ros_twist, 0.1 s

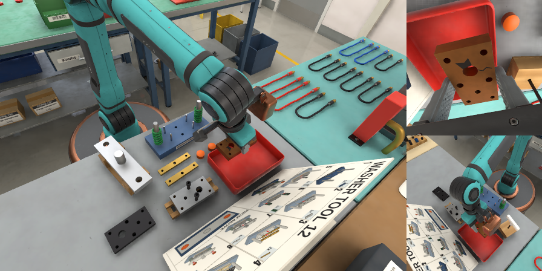R 641 236 96, -4 36 -93, -100 -10 0, 56. Camera 892 -63 575, -51 37 -77, 52 85 6

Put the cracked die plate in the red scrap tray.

twist: {linear: {x: 0.043, y: 0.073, z: -0.069}, angular: {x: 0.00, y: 0.00, z: 0.00}}
gripper: {position: 0.046}
